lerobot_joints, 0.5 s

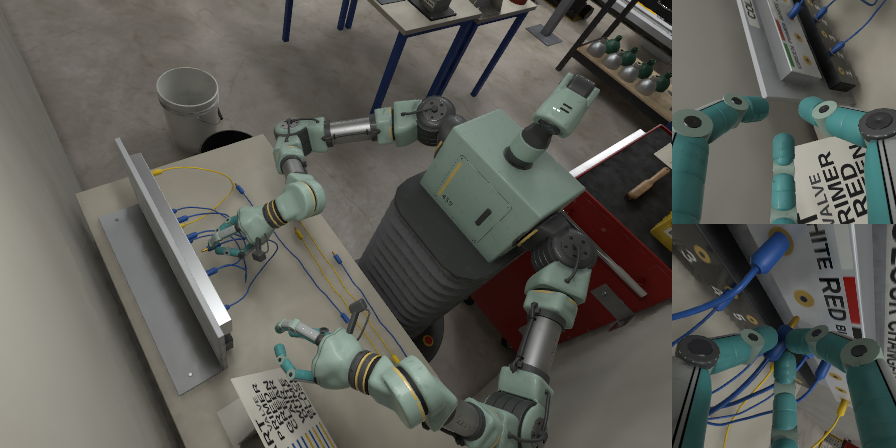R joints 62 36 -58 113 64 -125 156, 629 -238 197, 75 -26 -62, 22 -78 59, 10, tips 0 -14 146, 9 5 145, -13 8 147. L joints 76 32 -49 88 114 -80 61, 629 54 331, 34 -76 -55, -88 -6 -47, 26, tips 0 21 146, 19 -10 146, -18 -11 147. Torso joints 361. Base. Camera 786 192 1018, -44 -35 -83, -81 55 20
{"right_j1.pos": 62.0, "right_j2.pos": 35.9, "right_j3.pos": -58.3, "right_j4.pos": 113.0, "right_j5.pos": 64.2, "right_j6.pos": -124.8, "right_j7.pos": 156.4, "right_grip.pos": 7, "right_thumb_x.pos": 0.0, "right_thumb_y.pos": -14.1, "right_thumb_z.pos": 145.6, "right_index_x.pos": 8.5, "right_index_y.pos": 5.5, "right_index_z.pos": 144.5, "right_middle_x.pos": -12.9, "right_middle_y.pos": 8.3, "right_middle_z.pos": 146.8, "left_j1.pos": 75.7, "left_j2.pos": 31.9, "left_j3.pos": -49.2, "left_j4.pos": 87.9, "left_j5.pos": 113.6, "left_j6.pos": -79.5, "left_j7.pos": 61.2, "left_grip.pos": 19, "left_thumb_x.pos": 0.0, "left_thumb_y.pos": 21.2, "left_thumb_z.pos": 146.3, "left_index_x.pos": 18.6, "left_index_y.pos": -10.5, "left_index_z.pos": 146.2, "left_middle_x.pos": -18.0, "left_middle_y.pos": -10.6, "left_middle_z.pos": 146.5, "t1.pos": 361.3, "forward.pos": 0.0, "left.pos": 0.0, "turn_left.pos": 0.0}

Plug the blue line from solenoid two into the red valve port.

{"right_j1.pos": 63.7, "right_j2.pos": 34.9, "right_j3.pos": -57.9, "right_j4.pos": 109.6, "right_j5.pos": 67.6, "right_j6.pos": -123.7, "right_j7.pos": 153.0, "right_grip.pos": 0, "right_thumb_x.pos": 0.0, "right_thumb_y.pos": -11.7, "right_thumb_z.pos": 144.5, "right_index_x.pos": 8.6, "right_index_y.pos": 5.7, "right_index_z.pos": 144.5, "right_middle_x.pos": -8.9, "right_middle_y.pos": 4.4, "right_middle_z.pos": 144.7, "left_j1.pos": 75.7, "left_j2.pos": 31.9, "left_j3.pos": -49.2, "left_j4.pos": 87.9, "left_j5.pos": 113.6, "left_j6.pos": -79.5, "left_j7.pos": 61.2, "left_grip.pos": 19, "left_thumb_x.pos": 0.0, "left_thumb_y.pos": 21.4, "left_thumb_z.pos": 146.5, "left_index_x.pos": 18.7, "left_index_y.pos": -10.6, "left_index_z.pos": 146.3, "left_middle_x.pos": -18.9, "left_middle_y.pos": -11.0, "left_middle_z.pos": 146.2, "t1.pos": 361.3, "forward.pos": 0.0, "left.pos": 0.1, "turn_left.pos": 0.0}
